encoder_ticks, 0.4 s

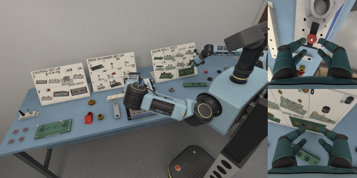R joints 60 82 -66 117 -119 67 -41, 508 -374 985, 48 -10 -87, -16 -99 2, 34, tips 19 -25 131, 19 25 131, -19 25 131, -19 -25 131. L joints -62 134 46 97 -74 65 -150, 507 265 966, 4 2 -100, -98 17 -4, 30, tips 18 23 131, 19 -23 131, -19 -23 132, -19 23 131. Torso joints 734. Base. Camera -106 648 1740, 63 -39 -67, -59 -81 -9
2733,2976,1292,3382,690,2809,1585,34,19,-25,131,19,25,131,-19,25,131,-19,-25,131,1348,3574,2567,3147,1202,2785,345,30,18,23,131,19,-23,131,-19,-23,132,-19,23,131,734,0,0,2048

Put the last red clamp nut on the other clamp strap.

2711,3030,1291,3193,894,2807,1209,34,19,-25,131,19,25,131,-19,25,131,-19,-25,131,1499,3498,2412,3297,981,2688,876,30,18,23,131,19,-23,131,-19,-24,132,-19,23,131,734,0,0,2048
